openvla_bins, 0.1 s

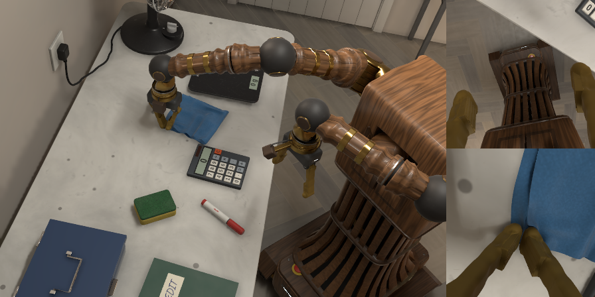R -163 -71 1612, -3 65 76, 93 29 -21, 1. L 165 63 1330, -9 63 77, -56 -67 48, 100. Camera 1965, 10 -63 -77

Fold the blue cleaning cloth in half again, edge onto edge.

129 128 127 128 128 128 0 128 128 128 128 128 128 255
